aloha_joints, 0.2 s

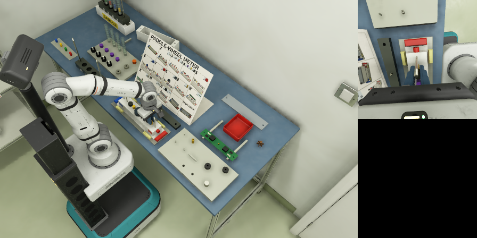R joints 22 -15 138 0 58 -113, 303 -101 58, 0 0 -100, -100 0 0, 12. Torso joints 352. Base. Camera -207 -819 1356, 39 40 -83, 72 -69 0
[0.392, -0.267, 2.403, -0.003, 1.007, -1.965, 0.11, 0.352, 0.000, 0.000, 0.000]

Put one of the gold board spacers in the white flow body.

[0.392, -0.261, 2.411, -0.003, 0.992, -1.965, 0.09, 0.352, 0.000, 0.000, 0.000]
